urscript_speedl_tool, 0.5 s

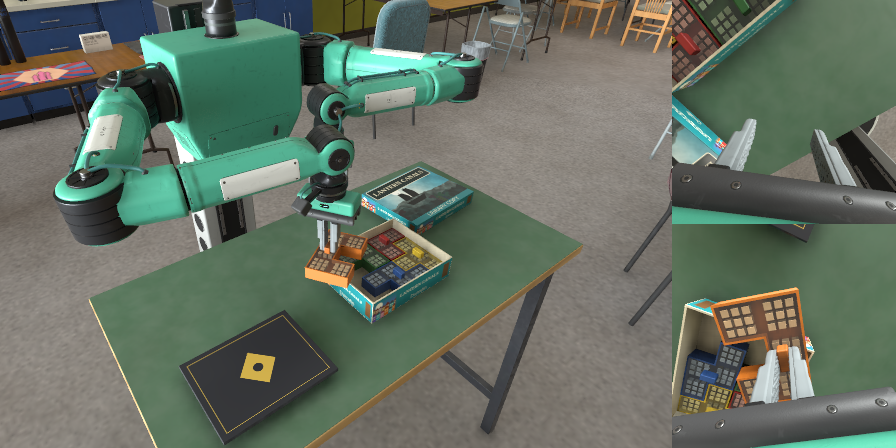R -13 563 709, -1 100 0, -94 -1 34, 11. L -16 559 909, 0 100 0, -99 0 13, 60. Base. Camera 681, 0 59 81, 100 0 0

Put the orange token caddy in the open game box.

speedl(in_tool([0.003, -0.093, 0.004, 0.01, 0.01, -1.38]), a=5) # right
rq_move(255) # right
speedl(in_tool([0.000, 0.000, 0.000, 0.00, 0.00, 0.00]), a=5) # left
rq_move(116) # left
set_base([0.000, 0.000, 0.000])
